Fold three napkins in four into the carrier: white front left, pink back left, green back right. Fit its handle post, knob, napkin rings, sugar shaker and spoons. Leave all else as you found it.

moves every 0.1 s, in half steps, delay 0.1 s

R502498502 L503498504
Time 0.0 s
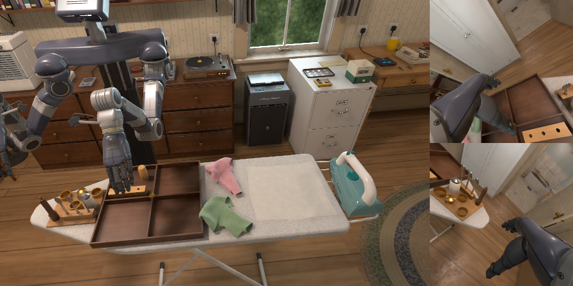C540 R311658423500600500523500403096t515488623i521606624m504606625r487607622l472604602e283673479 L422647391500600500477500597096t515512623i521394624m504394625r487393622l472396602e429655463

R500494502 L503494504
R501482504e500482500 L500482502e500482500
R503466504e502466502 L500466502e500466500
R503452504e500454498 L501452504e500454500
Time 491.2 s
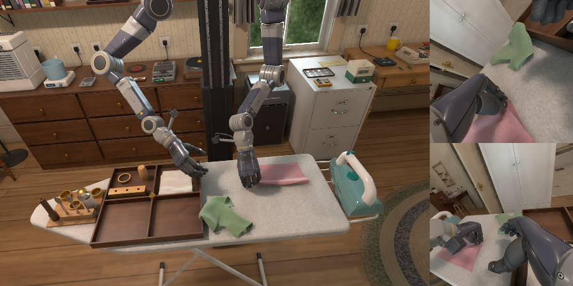C540 R485668426582557507508500400078t515500624i521593626m504593626r488594622l472595607e394598495 L525691417514599501499499600000t514460625i521449626m505450626r487453622l472451609e559624509

hold
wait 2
L500490502498500502500
L503480504499500506500
L505470507500500510500
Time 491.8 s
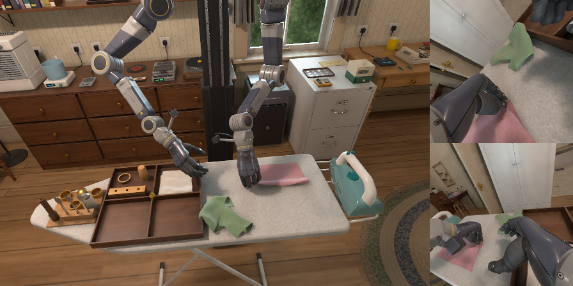C540 R485668426582557507508500400078t515500624i521593626m504593626r488594622l472595607e395598495 L524690417514599501499499600000t513460625i520449626m505449626r487453622l472451609e559624509

L506464509498500513500
L506464509498500513500
L506466509498500513500
L506468511496500513500
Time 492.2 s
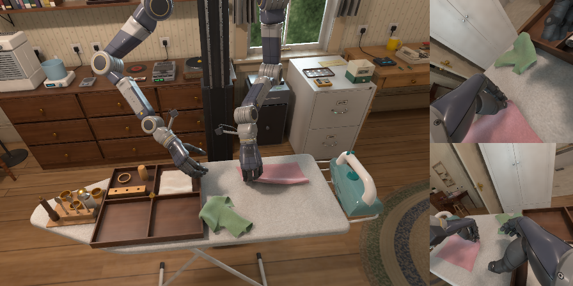C540 R485668426582557507508500400078t515500624i521593626m504593626r488594622l472595607e394598495 L525683418505600500499500600000t513460625i520449626m505449626r487453622l472451609e558625515

L507472513496500513500
L507474513497500515500
L507476513495500515500
L509476515494500513500
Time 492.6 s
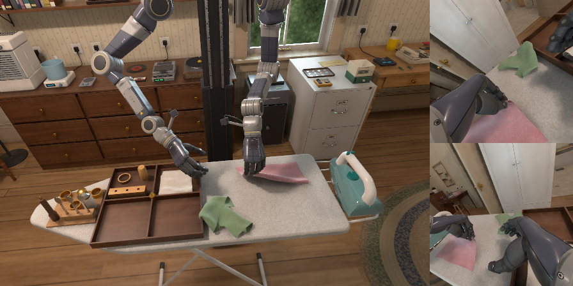C540 R485668426582557507508500400078t515500624i521593626m504593626r488594622l472595607e395598495 L526677420495600497499502600000t513460625i520450626m505449626r487453622l472451609e556625522

L509476516496500513500
L509476516496498513500
L511476516494498513500
L511474516495500515500
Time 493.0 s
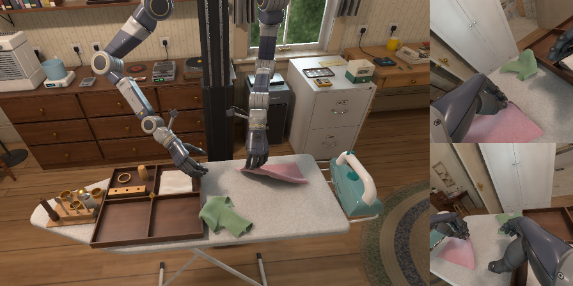C540 R485668426582557507508500400078t515500624i521593626m504593626r488594622l472595607e395598495 L527671423485599494498506600000t513460625i520450626m505449626r487453622l472451609e553624529

L511474516497500515500
L511472516496500513500
L511472516496500513500
L513472516497500515500
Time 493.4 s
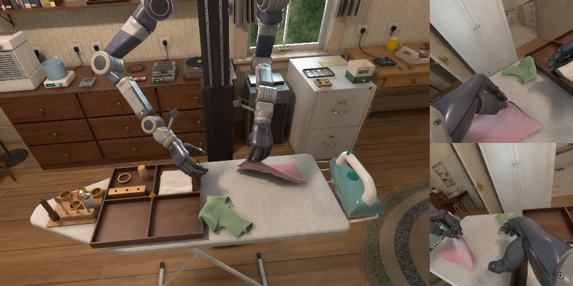C540 R485668426582557507508500400078t515500624i521593626m504593626r488594622l472595607e395598494 L529665426474596490497509600000t513460625i520450626m505449626r487453622l472451609e550623535

L515470515497498515500
L517468515497498515500
L515470515496500513500
L513476514498500511500
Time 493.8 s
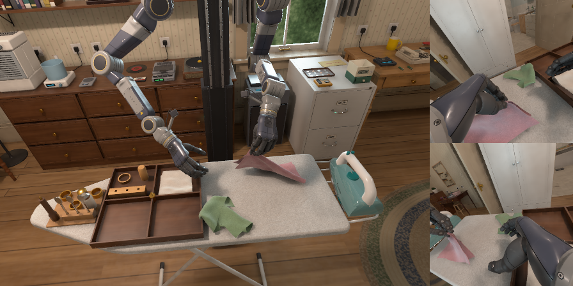C540 R485668426582557507508500400078t515500624i521593626m504593626r488594622l472595607e395598494 L531659429464592487495512599000t513460625i520450626m505449626r487453622l472451609e548622539

L510482510500500508500
L505490507499500504500
L503496504
hold
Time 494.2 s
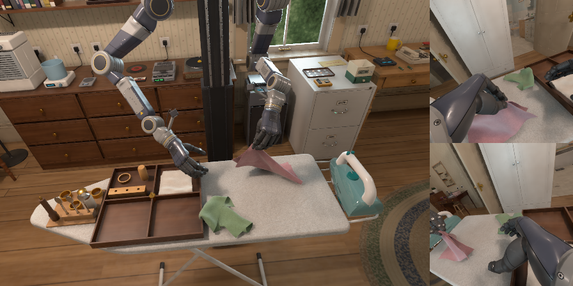C540 R485668426582557507508500400078t515500624i521593626m504593626r488594622l472595607e395598494 L533655431458590486495513599000t513460625i520450626m505450626r487453622l472451609e546621541

hold
hold
hold
hold
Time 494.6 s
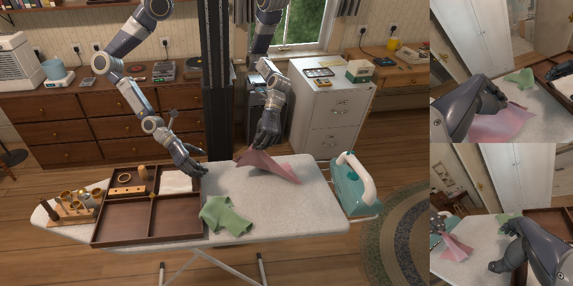C540 R485668426582557507508500400078t515500624i521593626m504593626r488594622l472595607e395598494 L533655431458590486495513599000t513460625i520450626m505450626r487453622l472451609e546621541

hold
hold
hold
R503500504500502502500t500506500i500496500m500495500r500495500l500493502
R503498505501504506500
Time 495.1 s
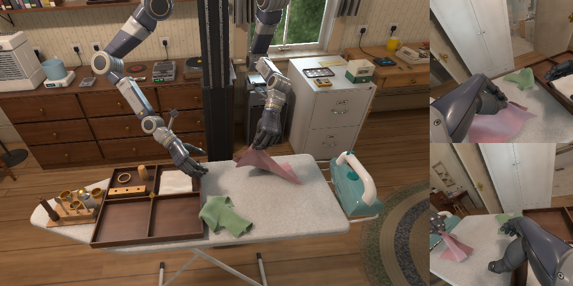C540 R485668426582557507508500400078t515500624i521593626m504593626r488594622l472595607e395598494 L533655431458590486495513599000t513460625i520450626m505450626r487453622l472451609e546621541

R507498505504506509500t500506500i500496500r500495500l500494502
R509498504504508511500t500504500i500496500m500495500r500496500
R511498506504508511500t500502500i501500500m500499500
R509498506502508512500t500507500i500498500m500498500
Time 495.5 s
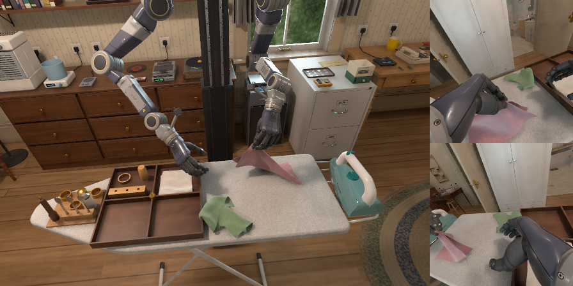C540 R486668426578562504503503400067t515506624i521588626m504588626r488588622l472588609e394599495 L533655431458590486495513599000t513460625i520450626m505450626r487453622l472451609e546621541

R509498504502508512500t500501500i500498500m500499500
R511498504504508511500t500505500m500498500
R513498506504508511500t500498500m500499500
R514500507504508511500
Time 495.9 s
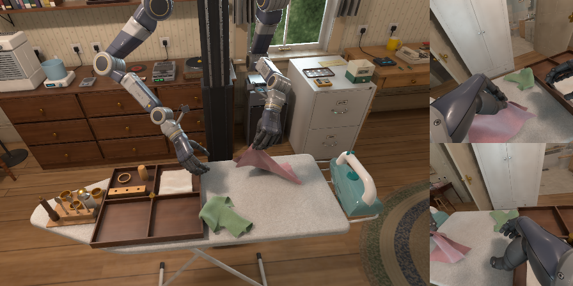C540 R488668427572569502497506400061t515510624i521586626m504586626r488586622l472588609e396600496 L533655431458590486495513599000t513460625i520450626m505450626r487453622l472451609e546621541

R511500506504506509500
R513500506503502505500
R513502506504498497500
R511502506504494491500e499496486
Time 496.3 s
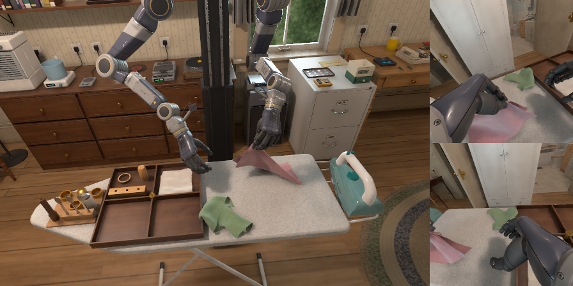C540 R490669428568574501492508401062t515509624i521586626m504585626r488586622l472588609e397602496 L533655431458590486495513599000t513460625i520450626m505450626r487453622l472451609e546621541

R511504504504490489500e502498491
R513504504504490489500e506504499
R513506506504492489500e509510502 L500500502
R513506506504494489500e509512504
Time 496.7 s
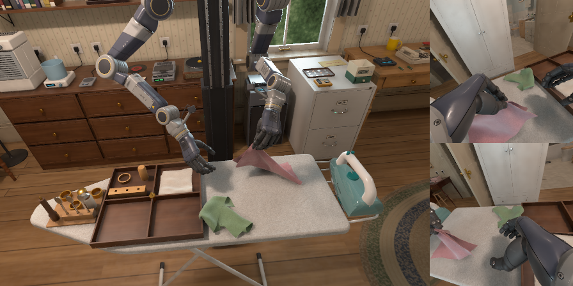C540 R493669429573568508499512401062t515509624i521586626m504585626r488586622l472588609e398602494 L533655431458590486495513599000t513460625i520450626m505450626r487453622l472451609e546621541

R511506504502494491500e511512506
R513504504502492491500e513512506
R513504506502492491500e513514506
R516506507504492489500e518516507
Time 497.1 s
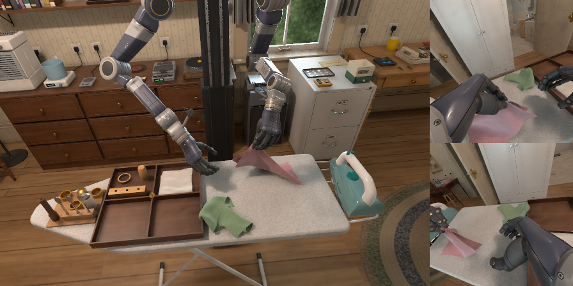C540 R496671429577562513505515401062t515509624i521586626m504585626r488586622l472588609e401605495 L533655431458590486495513599000t513460625i520450626m505450626r487453622l472451609e546621541

R517508505504492489500e525522511
R519508504502492489500e536532526
R520508506502492487500
R522508506504492487500
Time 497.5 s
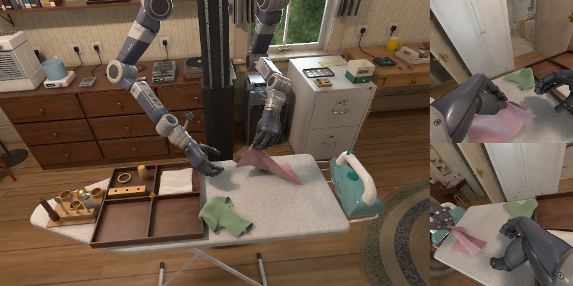C540 R499672430581555520512517402062t515509624i521586626m504585626r488586622l472588609e406610499 L533655431458590486495513599000t513460625i520450626m505450626r487453622l472451609e547621541

R520508506504492489500e542528516
R515506505502494491500e538522515
R511504504501496494500e529516511
hold
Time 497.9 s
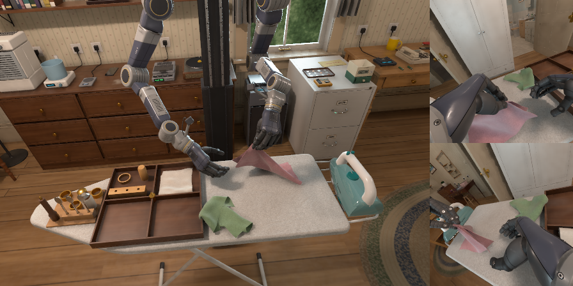C540 R504674432584547526519518404062t515509624i521586626m504585626r488586622l472588609e415616504 L533655431458590486495513599000t513460625i520450626m505450626r487453622l472451609e546621541

hold
hold
R505502503
R509502504e513506506
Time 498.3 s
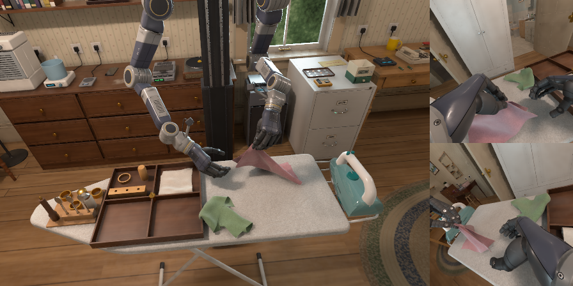C540 R504674432585546527520518404062t515509624i521586626m504585626r488586622l472588609e417617504 L533655431458590486495513599000t513460625i520450626m505450626r487453622l472451609e547621541

R515504503e520510508
R517504505e522510506
R520504506e521510504
R519504502e523508504
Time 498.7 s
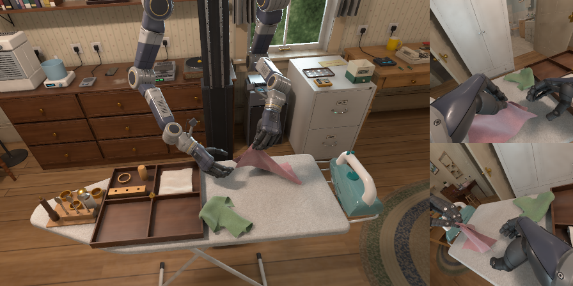C540 R508675432585546527520518404062t515509624i521586626m504585626r488586622l472588609e421619506 L533655431458590486495513599000t513460625i520450626m505450626r487453622l472451609e547621541

R521504504e523510504
R519504504e524508506
R519504504e524508506
R520504506e525508505
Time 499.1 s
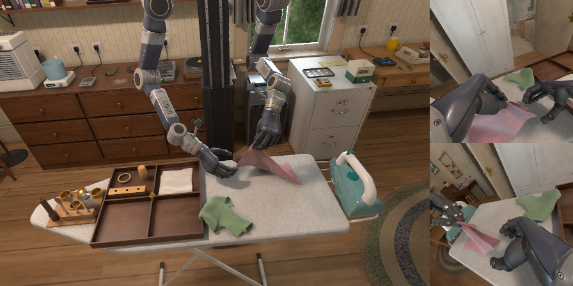C540 R512676433585546527520518404062t515509624i521586626m504585626r488586622l472588609e426621507 L533655431458590486495513599000t513460625i520450626m505450626r487453622l472451609e547621541

R520504506e526508507
R517504505e526508507
R515504503e524506506
R511502504e519504504
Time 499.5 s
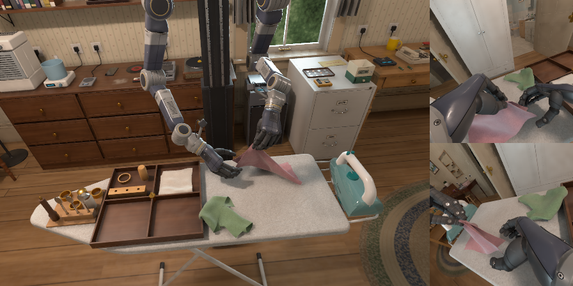C540 R516677433585546527520518404062t515509624i521586626m504585626r488586622l472588609e431623509 L533655431458590486495513599000t513460625i520450626m505450626r487453622l472451609e547621541

Re511502504
hold
hold
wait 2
Rt500505500i500497500m500496500r500496500l500496500
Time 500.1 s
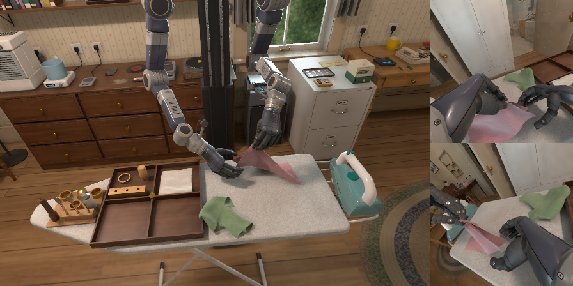C540 R517678434585546527520518404062t515509624i521586626m504585626r488586622l472588609e434623510 L533655431458590486495513599000t513460625i520450626m505450626r487453622l472451609e547621541

R500498502i500496500m500495500r500495500l500495500e507502503
Rt500505500i500496500m500495500r500495500e511504506
Rt500505500i500495500m500495500r500495500l500496500
Ri500495500m500495500r500495500l500496500
